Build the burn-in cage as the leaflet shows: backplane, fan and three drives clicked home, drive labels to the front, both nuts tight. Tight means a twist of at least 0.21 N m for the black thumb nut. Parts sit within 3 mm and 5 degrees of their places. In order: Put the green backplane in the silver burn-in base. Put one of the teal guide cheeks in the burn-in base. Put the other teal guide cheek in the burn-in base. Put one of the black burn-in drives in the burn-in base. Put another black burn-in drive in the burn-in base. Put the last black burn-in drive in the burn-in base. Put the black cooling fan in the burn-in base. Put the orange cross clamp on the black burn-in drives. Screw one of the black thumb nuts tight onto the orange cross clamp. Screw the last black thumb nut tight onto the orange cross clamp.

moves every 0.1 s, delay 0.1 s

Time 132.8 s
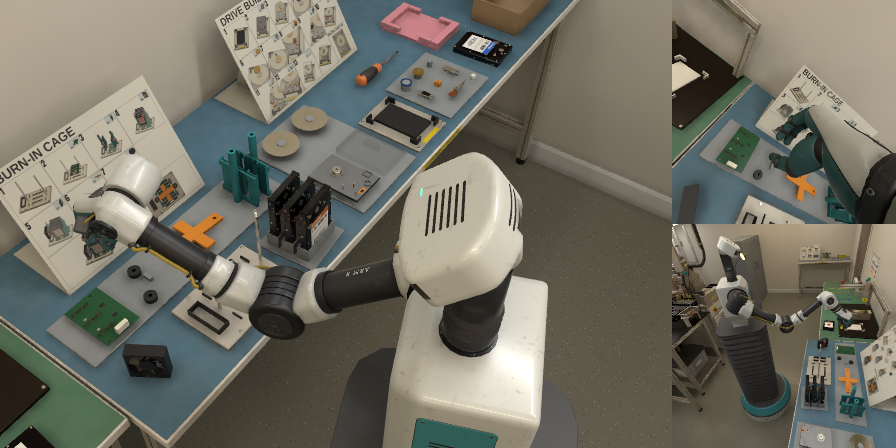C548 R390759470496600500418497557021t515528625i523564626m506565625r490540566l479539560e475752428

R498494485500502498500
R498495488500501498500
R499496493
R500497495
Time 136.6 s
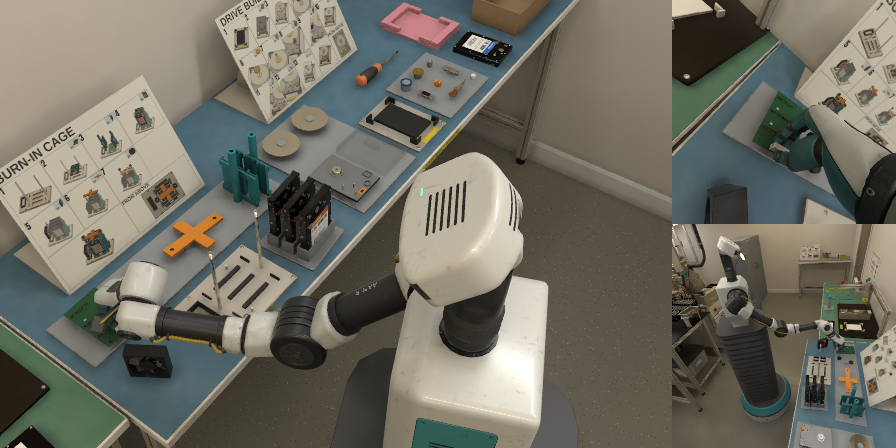C548 R388816463500600500419500559007t515534625i524555626m506556626r490540566l479539560e483763422

Rt503526490i497488495m500491495r500500497
Rt503527489i497486495m499489494r500500497l501500497
R500495499i497486494r500500497
R500489499m499489494r500500497l501501498
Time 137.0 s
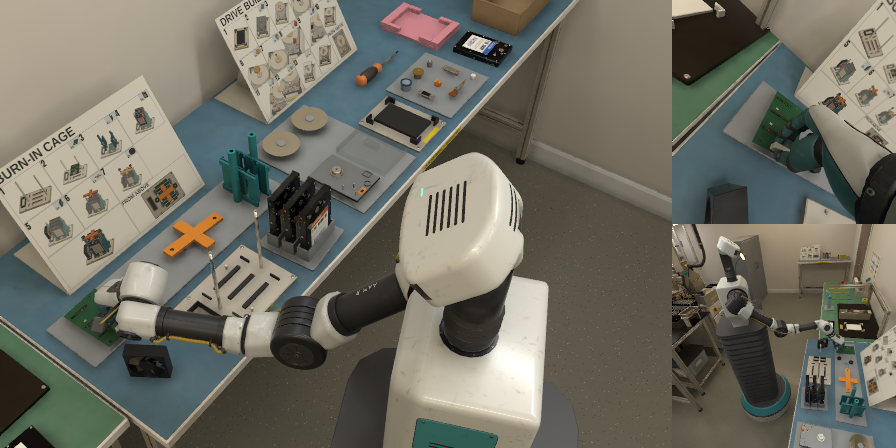C548 R388816463500600500419500559004t515536625i523555626m507556625r490540563l479539558e483763422

R501478499r500500497l501500498
R501465499r500500497l500500498
R501453499
R500445499501500501500r500501497l500500498
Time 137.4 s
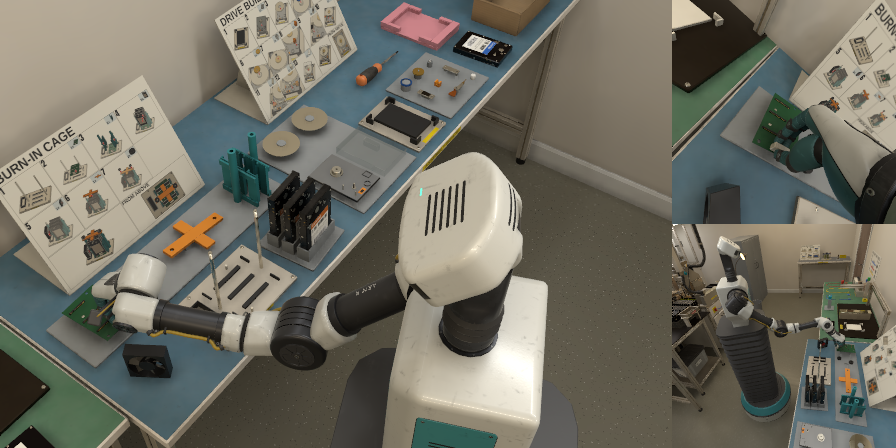C548 R388806463500600500419500559004t515536625i523555626m507556625r490540560l479540555e483763421

R500441498
R501441498t504526489m498488494l500501498
R503444501
R507450505r500501499l500501499
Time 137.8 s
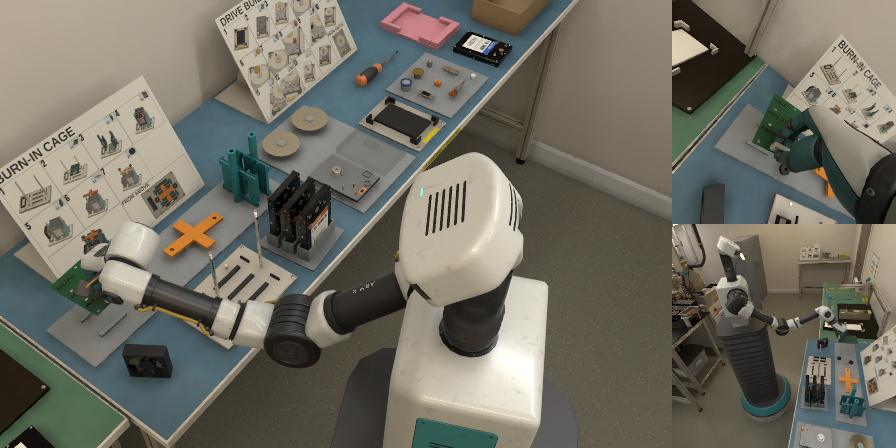C548 R388783463499600500419499559004t515536625i523555626m506556625r490541557l478540552e479759421

R514462512501500500500
R523474521501500501500
R532488529r499501499l500501499
R538497535
